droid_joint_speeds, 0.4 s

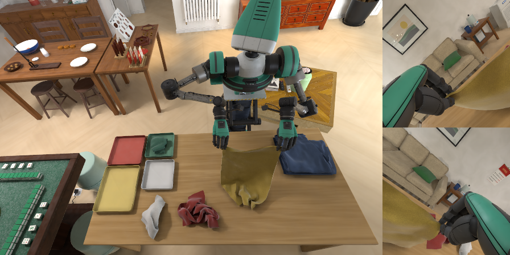R joints 80 67 -70 130 37 -72 66, 518 -195 305, 36 -2 -93, 93 1 36, 0, tips 13 40 123, 20 52 126, 4 45 123, -13 47 122, -27 49 109. L joints 47 24 -35 121 16 -89 33, 538 71 305, 36 -3 -93, -91 20 -36, 0, tips 17 -38 125, 24 -50 126, 4 -51 126, -13 -47 122, -28 -48 110. Torso joints 286. Base. Camera 1011 -276 1108, -61 -8 -79, -1 100 -9

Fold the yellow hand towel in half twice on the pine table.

[0.16, 0.01, 0.21, 0.03, 0.13, 0.00, -0.18, 1.00, 0.000, 0.000, 0.000, 0.000, 0.000, 0.000, 0.001, -0.003, -0.001, 0.000, 0.000, 0.000, 0.000, 0.000, 0.000, 0.25, -0.07, 0.05, 0.17, -0.11, -0.30, 0.05, 1.00, 0.000, 0.000, 0.000, 0.000, 0.000, 0.000, 0.000, 0.000, 0.000, 0.000, 0.000, 0.000, 0.000, 0.000, 0.000, 0.000, 0.000, 0.000, 0.000]
